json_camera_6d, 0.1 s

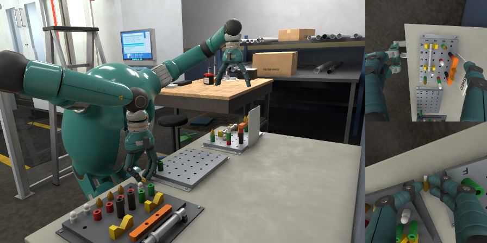R -121 165 798, 4 96 27, 77 -20 60, 10, tips 0 -14 145, 12 12 146, -12 13 146. L 224 -174 1174, 5 96 27, 81 12 -57, 126, tips 0 75 145, 12 -74 147, -12 -74 147. Base. Camera 390, -4 -96 -27
{"right": {"position": [-0.121, 0.165, 0.798], "rotation": [-0.634, -0.180, 0.752, 0.772, -0.203, 0.602], "gripper": 0.010, "thumb": [0.000, -0.014, 0.145], "index": [0.012, 0.012, 0.146], "middle": [-0.012, 0.013, 0.146]}, "left": {"position": [0.224, -0.174, 1.174], "rotation": [0.578, -0.247, 0.778, 0.815, 0.120, -0.568], "gripper": 0.126, "thumb": [0.000, 0.075, 0.145], "index": [0.012, -0.074, 0.147], "middle": [-0.012, -0.074, 0.147]}, "base": [0.000, 0.000, 0.000]}

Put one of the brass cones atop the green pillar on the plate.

{"right": {"position": [-0.122, 0.169, 0.800], "rotation": [-0.647, -0.176, 0.742, 0.761, -0.206, 0.615], "gripper": 0.012, "thumb": [0.000, -0.015, 0.145], "index": [0.012, 0.014, 0.146], "middle": [-0.012, 0.014, 0.146]}, "left": {"position": [0.224, -0.173, 1.174], "rotation": [0.578, -0.247, 0.778, 0.815, 0.120, -0.567], "gripper": 0.126, "thumb": [0.000, 0.075, 0.145], "index": [0.012, -0.074, 0.147], "middle": [-0.012, -0.074, 0.147]}, "base": [0.000, 0.000, 0.000]}
